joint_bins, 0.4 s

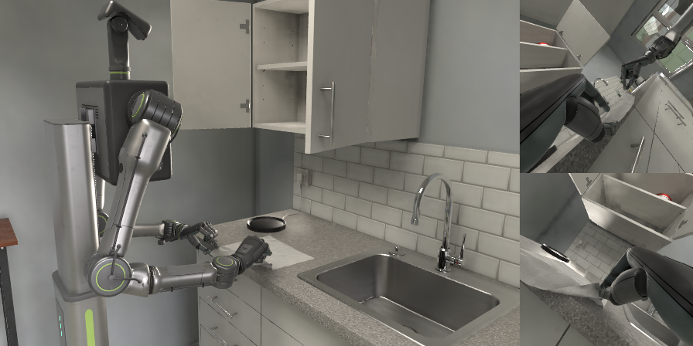R joints -28 6 110 108 -29 -103, 427 -234 960, 73 30 -61, 57 23 79, 0, tips 17 48 149, 20 61 149, 7 53 75, -12 51 67, -26 49 61. L joints -16 -4 94 92 -72 -106, 386 28 916, 37 -73 -57, -18 55 -82, 15, tips 18 -31 148, 18 -76 150, 8 -52 88, -12 -48 79, -26 -46 71. Torso joints 945. Camera -367 -1329 1530, 57 80 -20, 81 -58 0

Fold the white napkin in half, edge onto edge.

128 128 128 128 128 128 0 128 128 128 128 128 128 128 128 128 128 128 128 128 128 128 128 128 129 128 128 128 9 128 123 128 129 134 128 128 128 128 128 128 128 128 128 128 128
